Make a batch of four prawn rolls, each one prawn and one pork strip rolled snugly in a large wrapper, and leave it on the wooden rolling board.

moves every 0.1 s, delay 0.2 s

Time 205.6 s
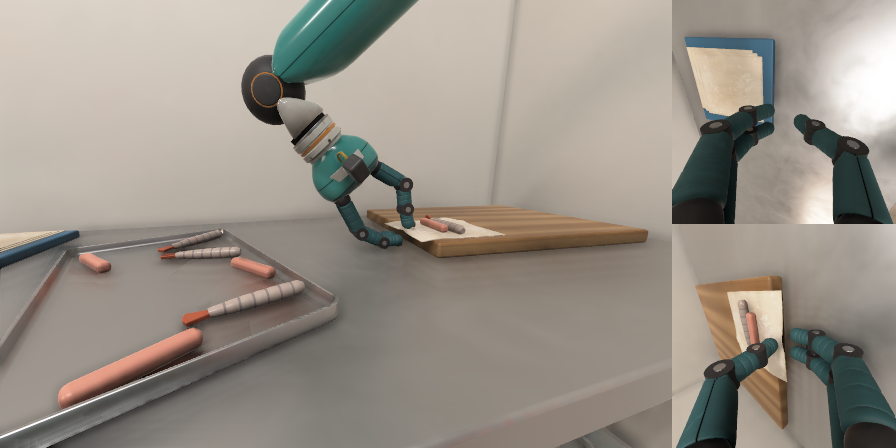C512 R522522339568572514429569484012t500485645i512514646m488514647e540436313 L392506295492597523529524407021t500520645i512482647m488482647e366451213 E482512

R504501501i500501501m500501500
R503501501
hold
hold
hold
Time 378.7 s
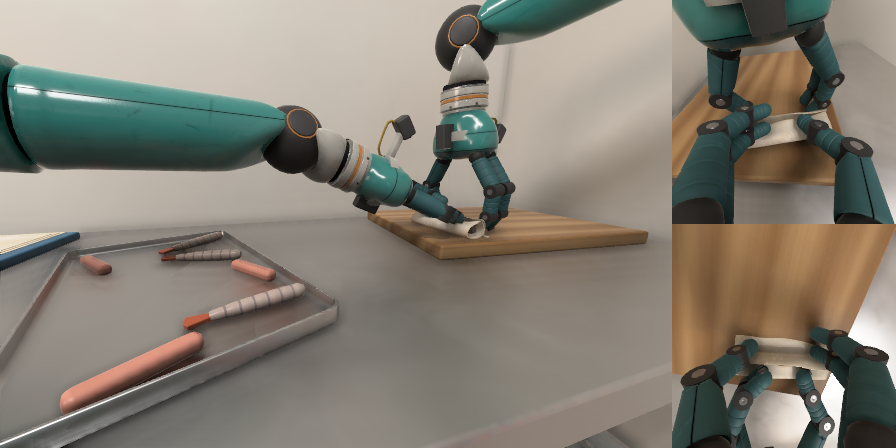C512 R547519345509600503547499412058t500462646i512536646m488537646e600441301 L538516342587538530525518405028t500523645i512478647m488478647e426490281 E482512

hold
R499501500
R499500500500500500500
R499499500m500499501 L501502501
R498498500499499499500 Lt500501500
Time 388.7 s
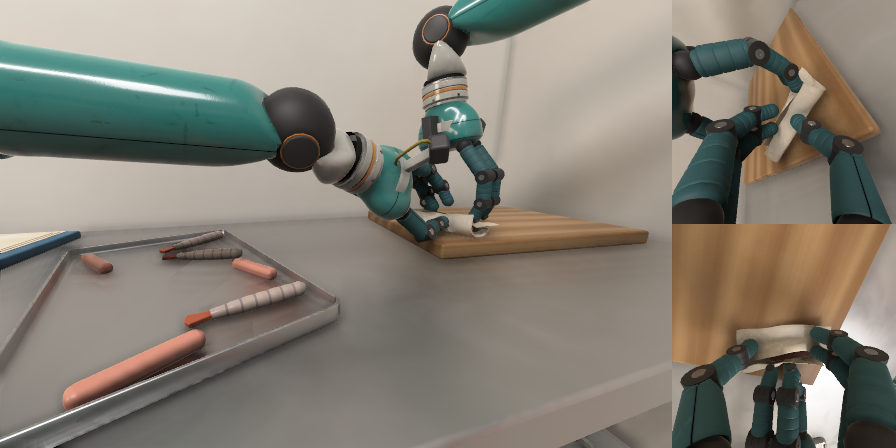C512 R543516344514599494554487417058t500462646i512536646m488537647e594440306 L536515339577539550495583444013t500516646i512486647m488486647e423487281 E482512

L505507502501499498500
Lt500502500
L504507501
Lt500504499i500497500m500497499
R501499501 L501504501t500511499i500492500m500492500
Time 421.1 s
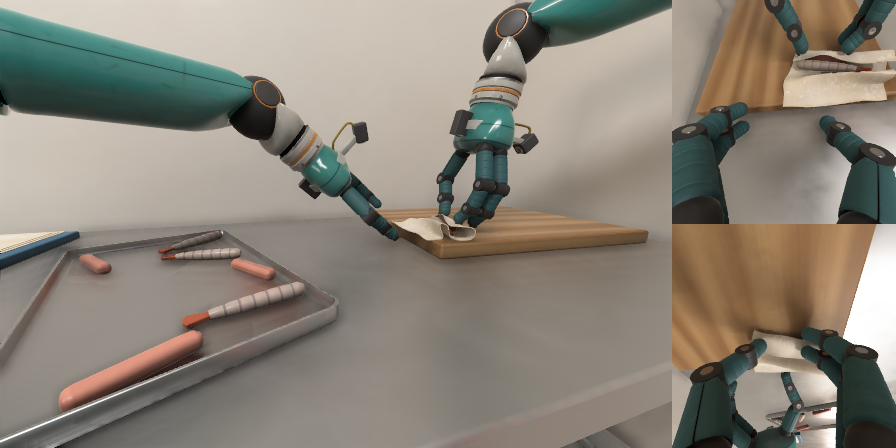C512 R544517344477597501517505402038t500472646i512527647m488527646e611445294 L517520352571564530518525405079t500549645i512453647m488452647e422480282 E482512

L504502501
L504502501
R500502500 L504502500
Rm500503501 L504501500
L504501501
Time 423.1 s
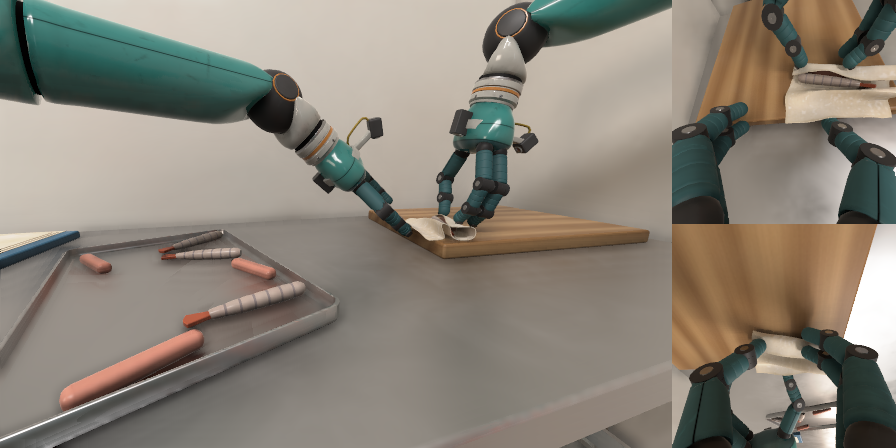C512 R544516344477597500517504402039t500471645i512527647m488527647e611445294 L522518353571565529517525405082t500551646i512453647m488452647e428477283 E482512

L506495501t500496500
L505497501
Rm500502501 L504497501
L505497500
L505497500
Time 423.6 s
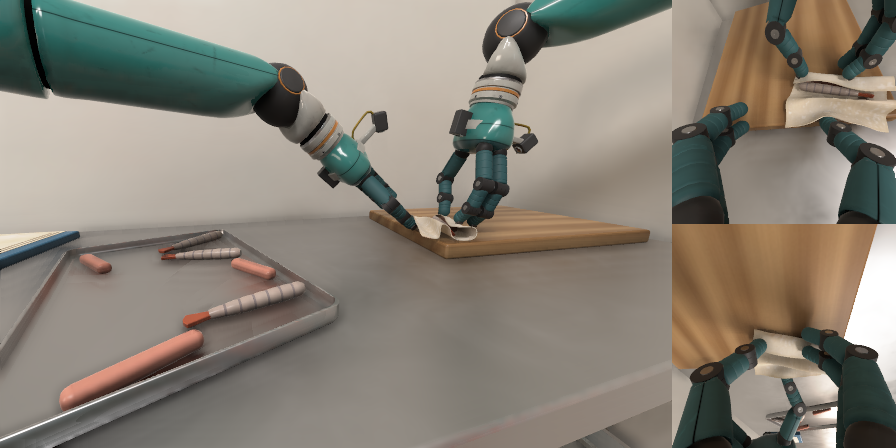C512 R544517344477597500517504402038t500472646i512527647m488528646e611445294 L524516353571564529517524405079t500548645i512453647m488452647e429476284 E482512

L503497500t500501500
L502497501
Rm500501501 L502497501
L502497501
L502498501
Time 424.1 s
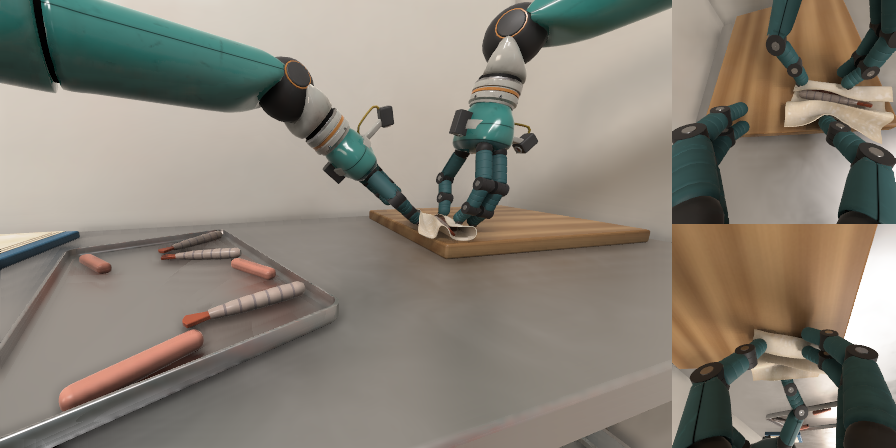C512 R544516344477597500517504402038t500472646i512527647m488528646e611445294 L526515353571564530518525405079t500548645i512453647m488452647e430475284 E482512

L502499500
Rm500502501 L501499500
hold
hold
hold
L500500500500500499500
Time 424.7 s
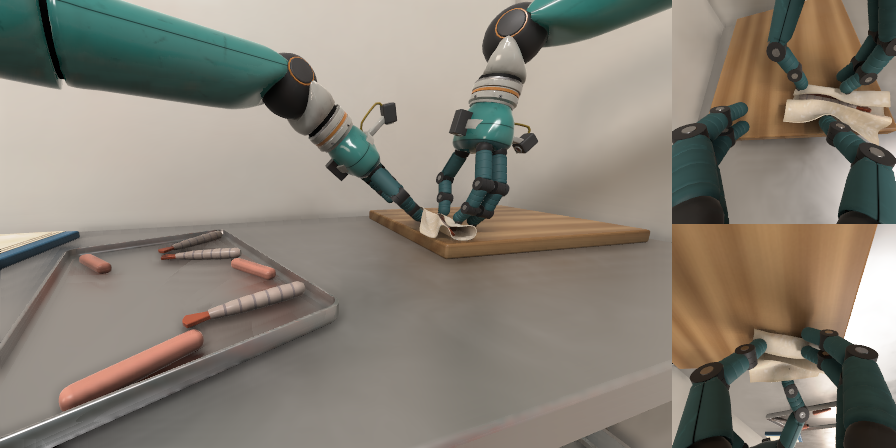C512 R544516344477597500517505402038t500472646i512527647m488527647e611445294 L526514353571564530518525405079t500549645i512453647m488452647e431475284 E482512

L501500500500499498500
L501500500499499497500
L501500500499499497500
L502500500499498496500
L502500500499498495500
L502500499499498495500
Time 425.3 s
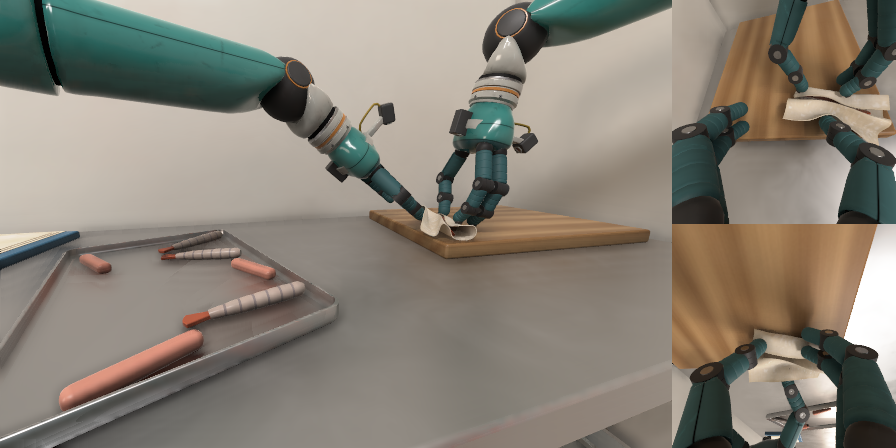C512 R544516344477597500517504402038t500472646i512527647m488527647e611445294 L527514353573561530521523405079t500549645i512453647m488452647e430477284 E482512

L502500499499498495500
L502501499498498494500
L502502499498498494500
L501501499498498494500
L500501499498498494500
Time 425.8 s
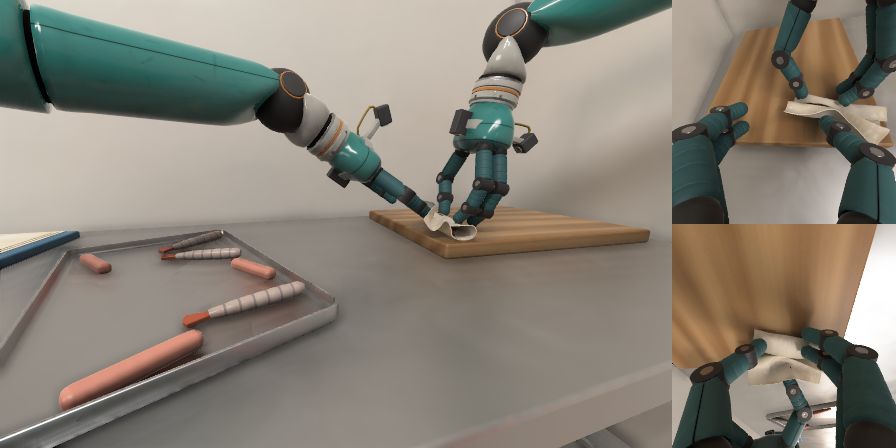C512 R544516344477597500517504402038t500472646i512527647m488527647e611445294 L528514353578554532527518405079t500549645i512453647m488452647e428481283 E482512

L501501500499498495500
Rm500503501 L501501500499499496500
hold
hold
hold
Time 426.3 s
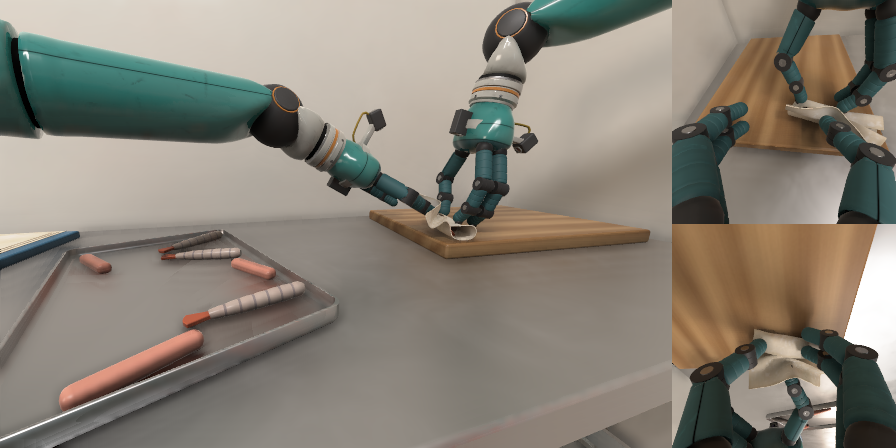C512 R544516344477597500517504402038t500472646i512527647m488527647e611445294 L529514353581548533531513406079t500549645i512453647m488452647e426485282 E482512

hold
L500501497501498500500t500492500i500508500m500507500
L500502492502496501500t500488500i500512500m500511500e490487500
L499502488503495501500i500512500m500511500
L500502485504495501500t500489500i500512500m500512500
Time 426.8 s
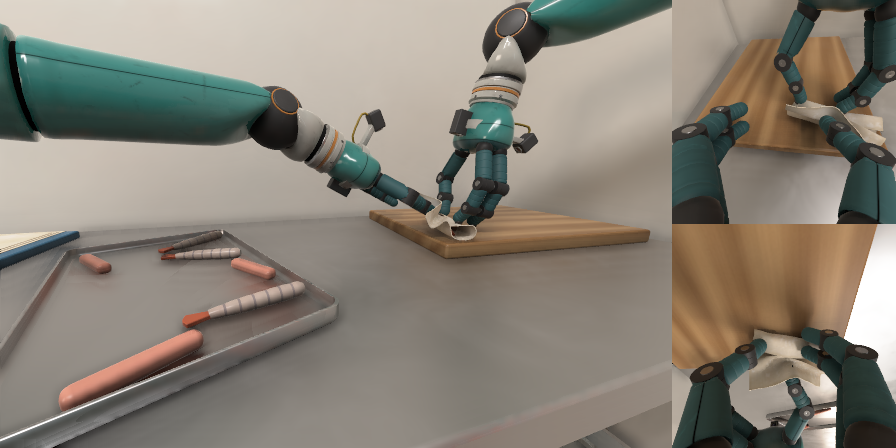C512 R544516344477597500517504402038t500472646i512527647m488527647e611445294 L529514351581547535533513406073t500545646i512456647m488455647e424482282 E482512

L500503484504496500500t500497500i500502500m500503500
L500504484503497499500t500492499i500506499m500506499e492490498
L500505486502500498500t500497500i500504500
L501505489501503497500t500495500i500505500m500506500
L502506492500506498500t500496500i500504500m500504500e499498500
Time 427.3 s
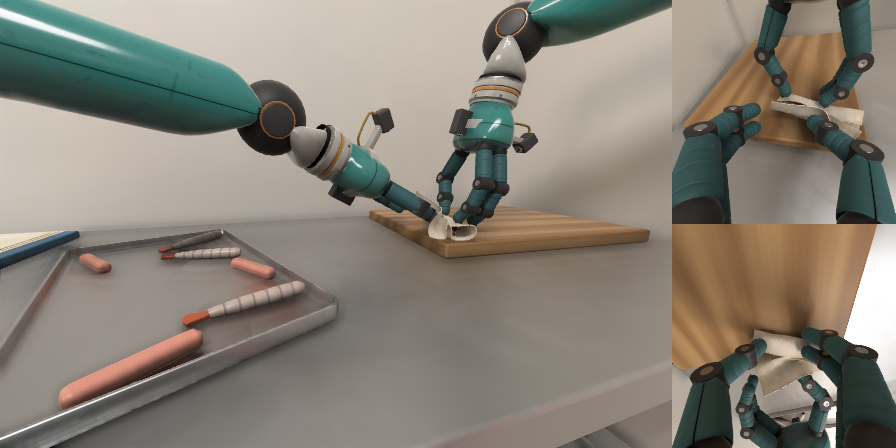C512 R544516344477597500517504402038t500472646i512527647m488527647e611445294 L528515343578544544539520410048t500532645i512468646m488467647e419475281 E482512

L502503497500507498500t500486497i500510498m500511498e503489502
L502501503501505499500t500482495i500513497m500513497
L502501503501505499500t500488497i500510498m500510498
L501501501500507499500t500496500
L500501502501508499500t500502502i500501501m500501501
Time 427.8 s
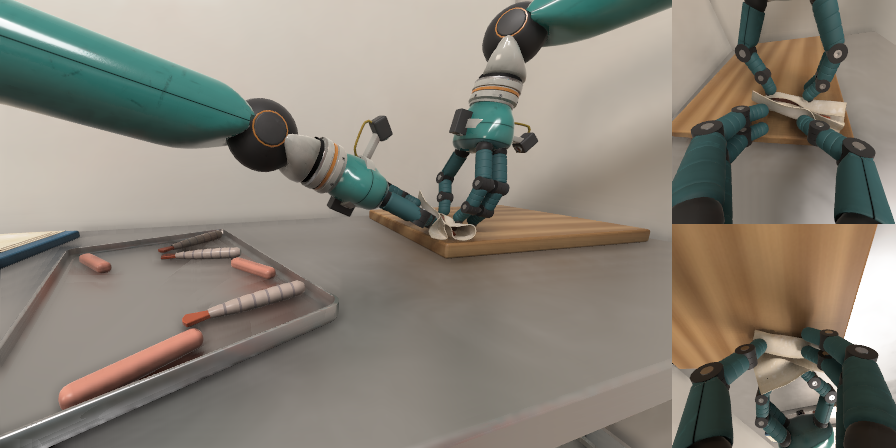C512 R544516344477597500517504402038t500472646i512527647m488527647e611445294 L530517341583541537531520407020t500516642i512480645m488480645e419479281 E482512

Rt500500499 L501500502501508498500t500503502
L502500501500508498500i500499501m500499501
L502500502500508499500t500502501i500499501m500499501
L502501502501508499500t500502501
Rt500500501 L502502501501507500500t500502501i500499501m500499501
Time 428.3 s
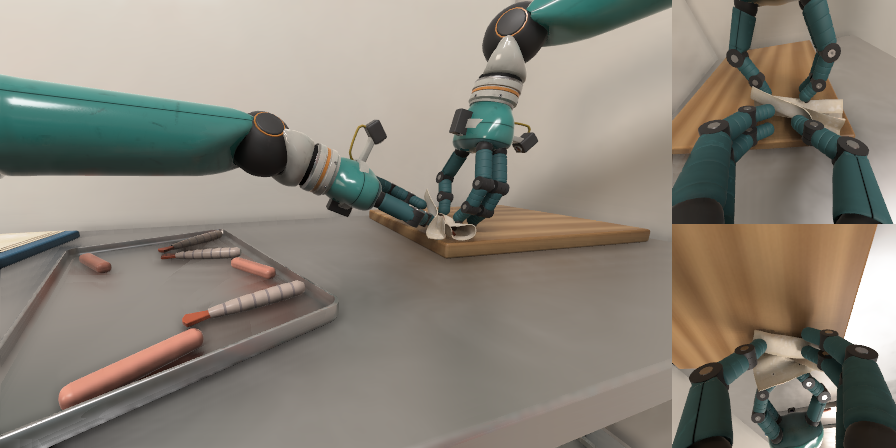C512 R544516344477597500517504402038t500472645i512527647m488527647e611445294 L530517342589539525519519404018t500517644i512482645m488482645e421492279 E482512

L502501501500507500500
L502501501500508500500
L502501501500508500500
L502500501500508501500
L502499501500507501500
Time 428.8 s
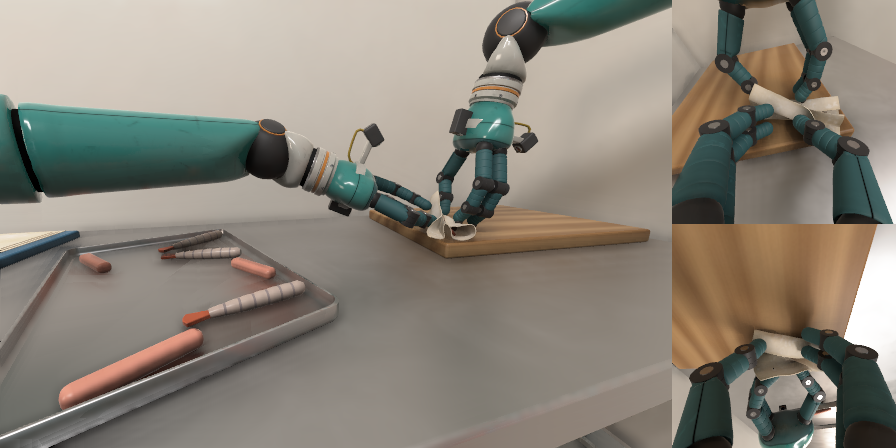C512 R544516345477597500517504402038t500472646i512527647m488527647e611445294 L531518342592538512504520402021t500519645i512481646m488480646e428497279 E482512

L502500501500506500500
Rm500503500 L502499500500505500500
L502499500500504500500t500501501
hold
Rm500502501
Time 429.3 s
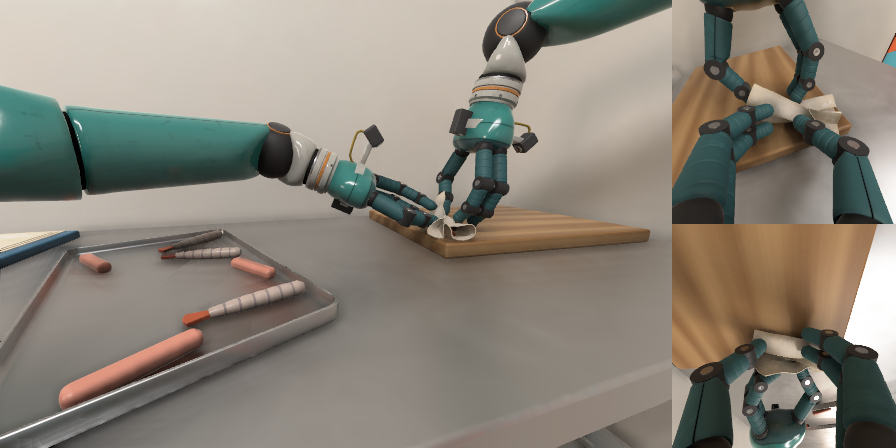C512 R544516345477597500517504402038t500472646i512527647m488527646e611445294 L532517342592538499491520402021t500519645i512481646m488480646e436495281 E482512

hold
hold
hold
hold
hold
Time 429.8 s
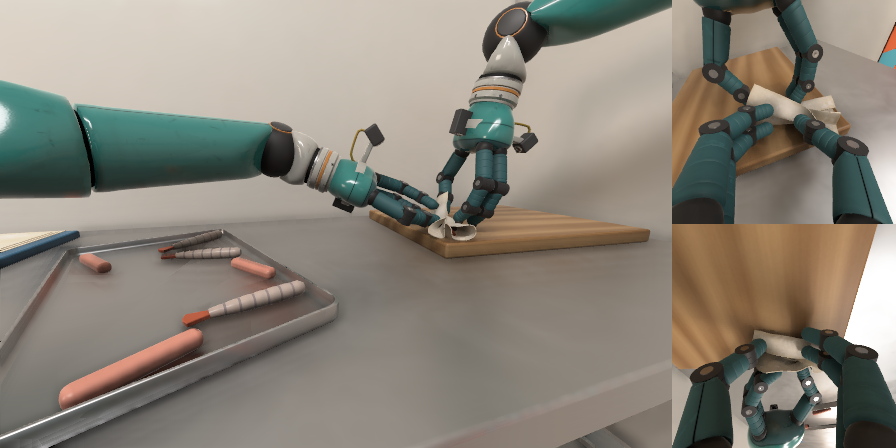C512 R544516344477597500517504402038t500472646i512527647m488527646e611445294 L533517342592538498490520403022t500520646i512481646m488480646e437495281 E482512

Rm500502501
hold
hold
hold
hold
hold
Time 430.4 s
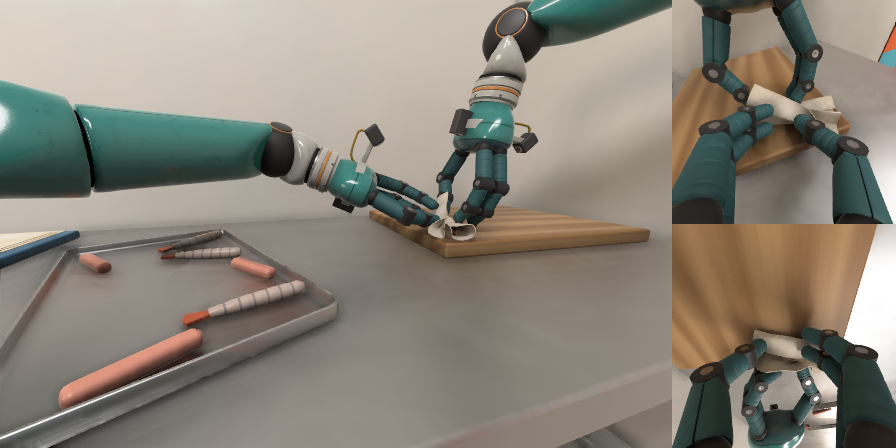C512 R544516344477597500517504402038t500472646i512527647m488527646e611445294 L533517342592538498490520403022t500520646i512481646m488480646e436495281 E482512

hold
hold
hold
hold
hold
hold
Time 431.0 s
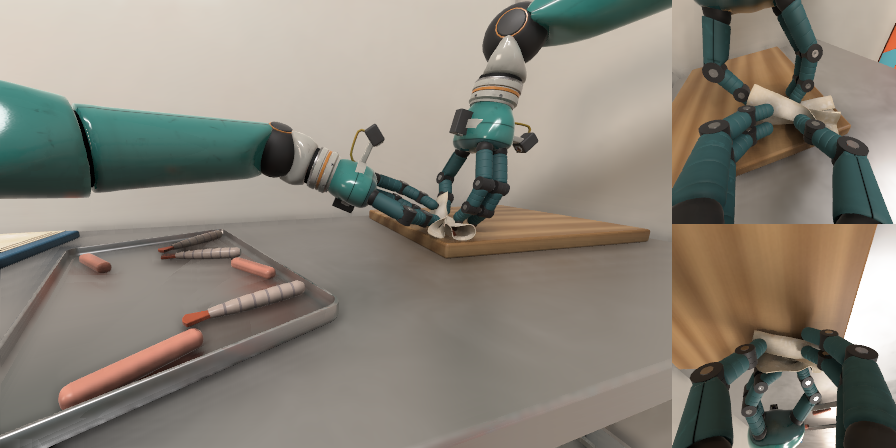C512 R544516344477597500517504402038t500472646i512527647m488527646e611445294 L533517342592538498490520403022t500520646i512481646m488480646e436495281 E482512

hold
hold
hold
hold
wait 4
Rt500500499
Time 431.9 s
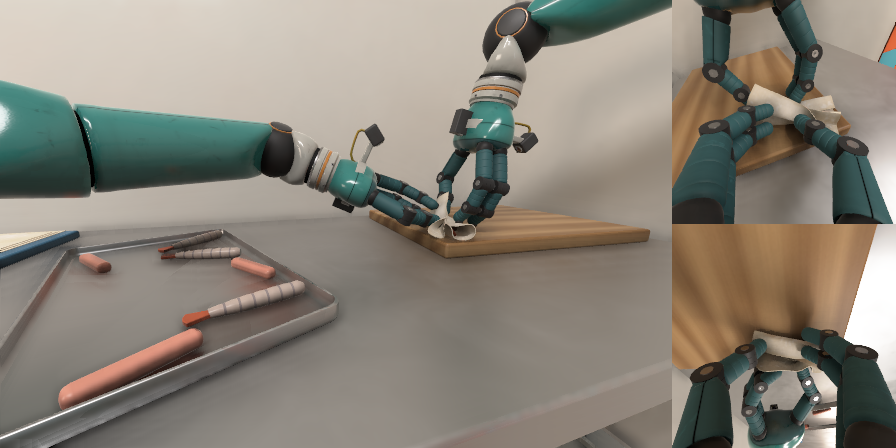C512 R544516344477597500517504402038t500472646i512527647m488527646e611445294 L533517342592538498490520403022t500520646i512481646m488480646e436495281 E482512

hold
hold
hold
Rt500500501m500503502
hold
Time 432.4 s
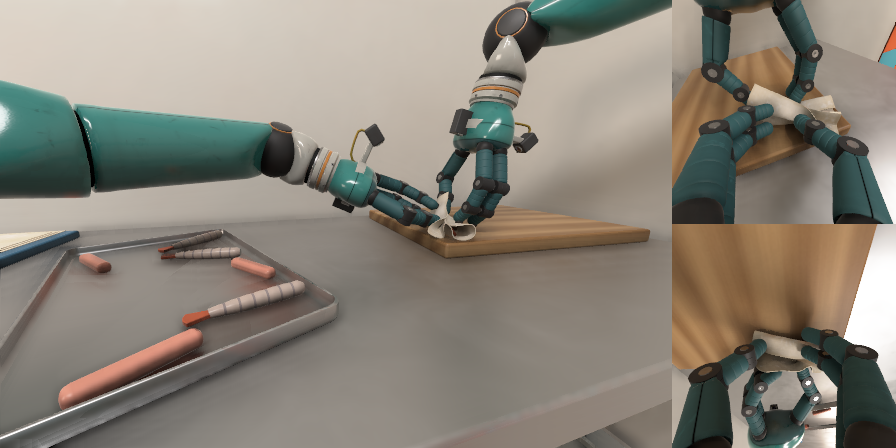C512 R544516344477597500517504402038t500472645i512527647m488527646e611445294 L533517342592538498490520403022t500520646i512481646m488480646e436495281 E482512

hold
hold
hold
Rm500504501
hold
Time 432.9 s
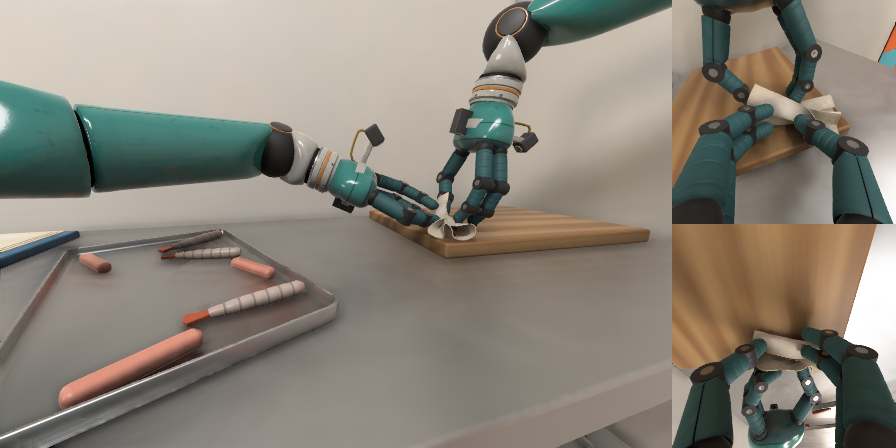C512 R544516344477597500517504402038t500472646i512527647m488527647e611445294 L533517342592538498490520403022t500520646i512481646m488480646e436495281 E482512

hold
R500502500m500504500 L500500501498499501500
R500501500 L500500501497499501500
L500499500496498501500
R500500500 L501498499494498501500
R500499500 L501498499494498501500
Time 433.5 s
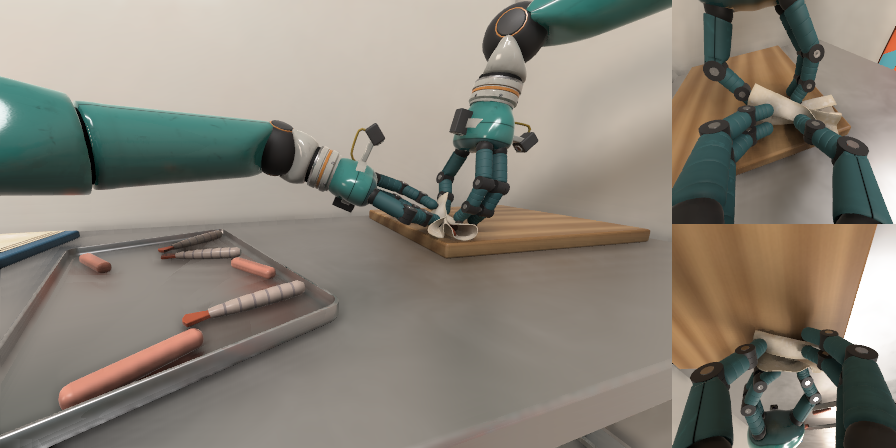C512 R544516345477597500517504402038t500472646i512527647m488528647e611445294 L533517342592539498491517402022t500520646i512481646m488480646e436495281 E482512

R500499500 L502499500494498501500
Rm500501500 L502500500496499502500
Rm500499500 L503500500497500502500
L503500500498501501500
L503500500499501501500
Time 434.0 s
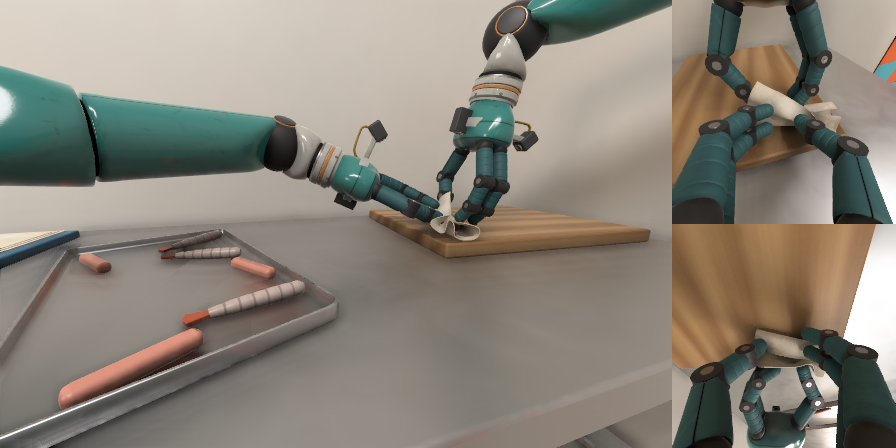C512 R544516344477597500517504402039t500472646i512527647m488530647e611445294 L533517342591541497494507400022t500520646i512481646m488480646e437493282 E482512

Rm500499500 L503500500499501501500
Rm500498500 L504500500499501501500
L505500500499501501500
L505500500500502500500
L503500501500502500500
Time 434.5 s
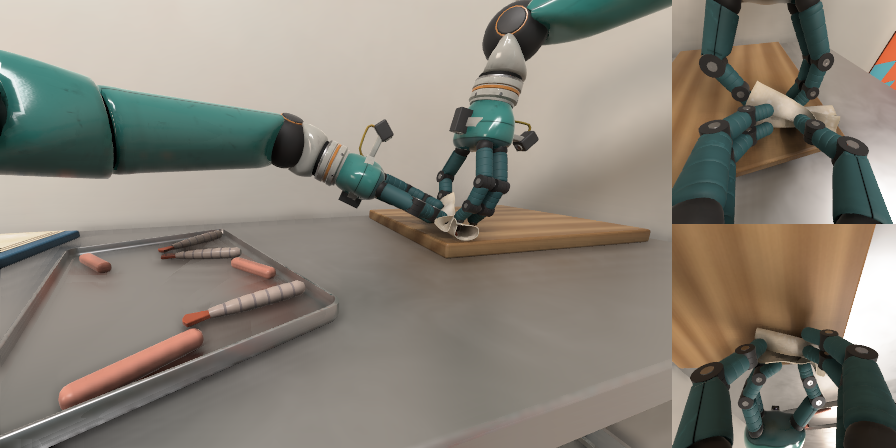C512 R544516344477597500517504402038t500472646i512527647m488528647e611445294 L535517342590543494492504400022t500520646i512481646m488480646e442491283 E482512

R500500500m500498500 L503500501
hold
hold
hold
Rm500498499
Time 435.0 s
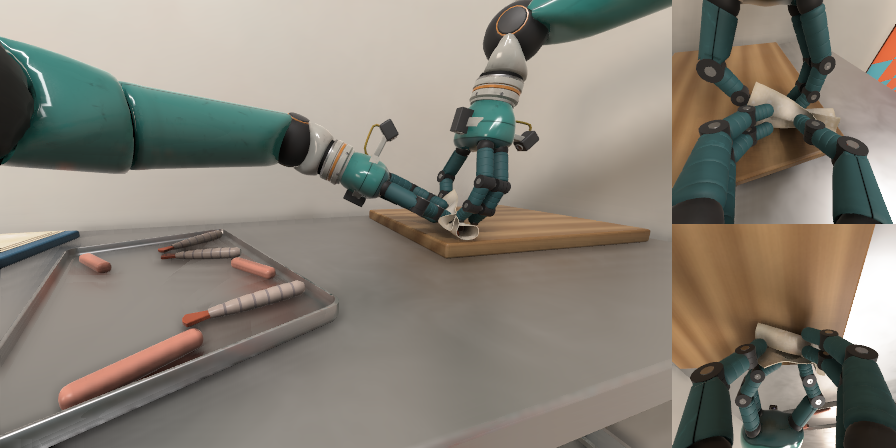C512 R545516344477597500517504402038t500472646i512527647m488528647e611445294 L536517342590543492489504401022t500519645i512481646m488480646e445490283 E482512

hold
R500500499500501500500t500495500i500505500m500503499
R499500495500505500500t500487500i500513500m500513500
R499500491500508500500m500516500
R500501491500507500500m500516500
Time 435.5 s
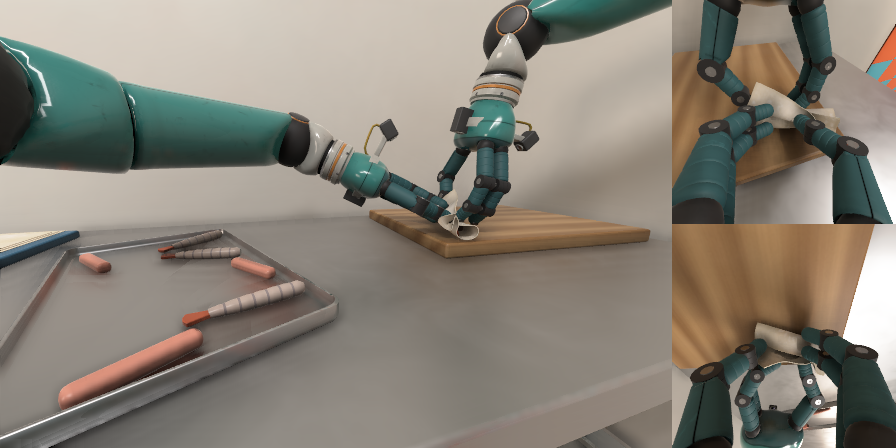C512 R545516344477597501516504401041t500470646i512529647m488528646e612445293 L536517342590543492489504401022t500519645i512481646m488480646e445490283 E482512

R500501494500505500500m500507500
Rm500501500
Rm500497500
hold
hold
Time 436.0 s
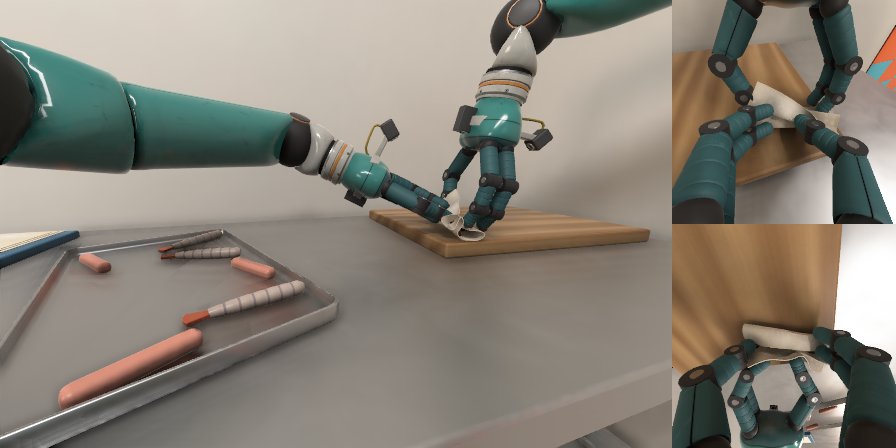C512 R544516341478597503506504400065t500459646i512540646m488543646e613445291 L537517342590543492490504401022t500520646i512481646m488480646e445490283 E482512

hold
hold
hold
L500499499501500500500
L501498498502500500500
L501498498502500500500
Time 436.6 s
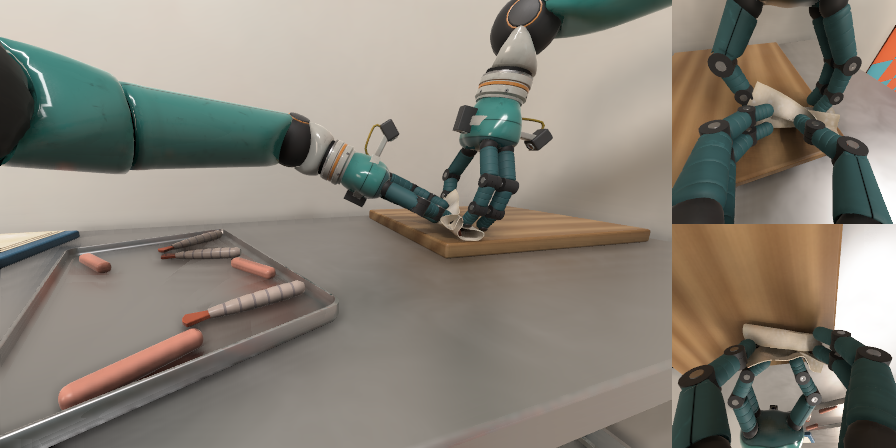C512 R544516341478597503507504400064t500459646i512540646m488541646e613445291 L537517342590543492490504401022t500520646i512481646m488480646e444490283 E482512

L501498498502500500500
L501498498503500500500
L502498499503500500500
L502498499503500500500
L502497498504501500500
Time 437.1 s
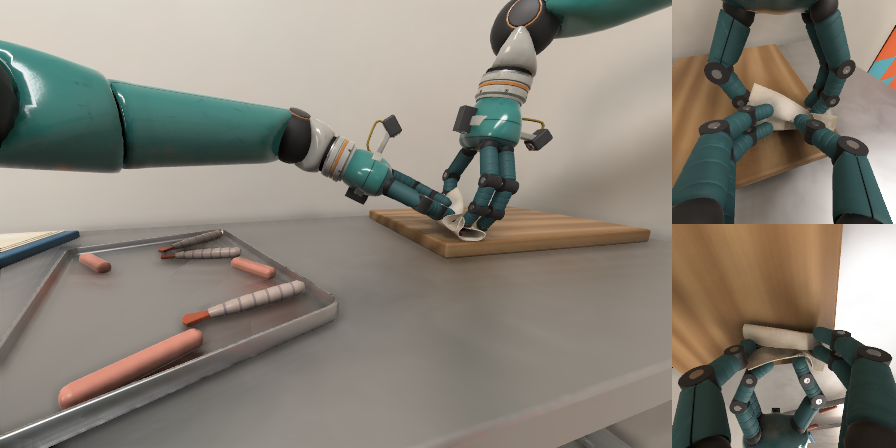C512 R544516341478597503507504400064t500459646i512540646m488541646e613445291 L537516341590544494490508401022t500520646i512481646m488480646e442491283 E482512

L502497498504501500500
L502498499504501500500
L502499499503502500500
L502499499503502500500e501496501
L503499499503502500500
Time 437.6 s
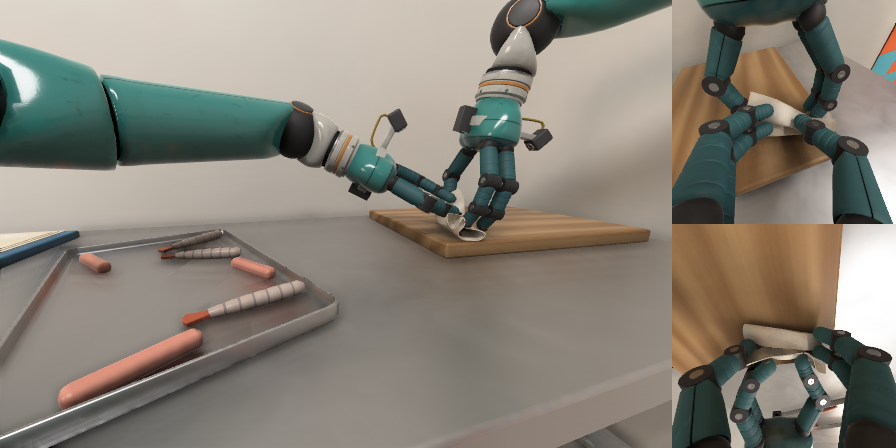C512 R544516341478597503507504400064t500459646i512540646m488541646e613445291 L538514340590544496488515402022t500520646i512481646m488480646e441490283 E482512

L503500499503502500500
L503501499502502500500
L503501499502502501500
L503500499
Rm500499500 L503500500501501500500
